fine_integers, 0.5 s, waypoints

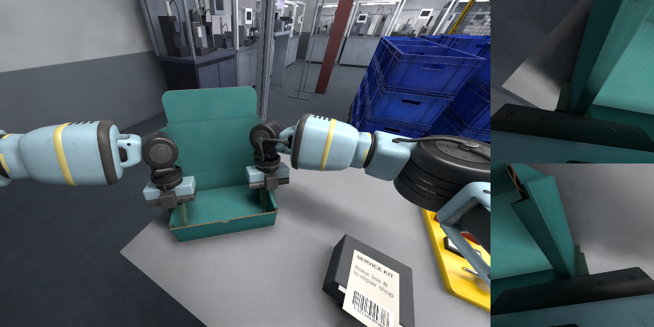R 509 -66 21, -29 -6 -96, 19 -98 0, 10. L 456 178 20, -27 -5 -96, 17 -99 0, 9. Base. Head 0 41. Camera 219 -1 434, 75 0 -66, 0 -100 0
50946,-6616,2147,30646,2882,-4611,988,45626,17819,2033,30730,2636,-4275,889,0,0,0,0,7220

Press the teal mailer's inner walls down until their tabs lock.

50689,-6715,1148,30476,2749,-5710,0,45332,17723,900,30473,2763,-5616,48,-9,4,1,0,7218
